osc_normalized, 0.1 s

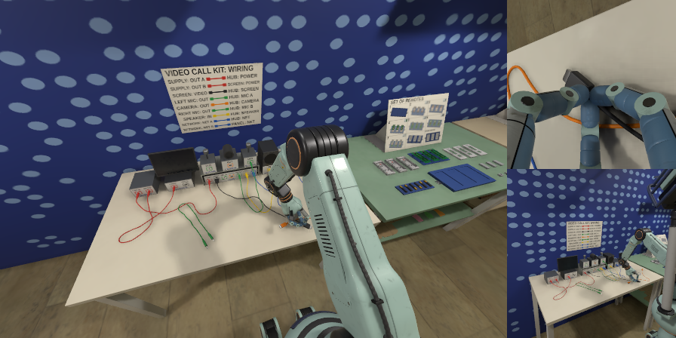R 375 -120 15, -44 -43 -79, 57 55 -62, 2, tips 0 -11 145, 7 3 143, -8 3 143. Base. Head -14 44. Camera 52 190 731, 70 -17 -69, -24 -97 0

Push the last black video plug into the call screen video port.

[0.001, 0.000, 0.044, 0.000, 0.000, 0.000, 1.00, 0.000, 0.000, 0.000, 0.000, 0.000, 0.000, 0.000, 0.000, 0.000, 0.000, 0.000, 0.000, 0.000, 0.000]
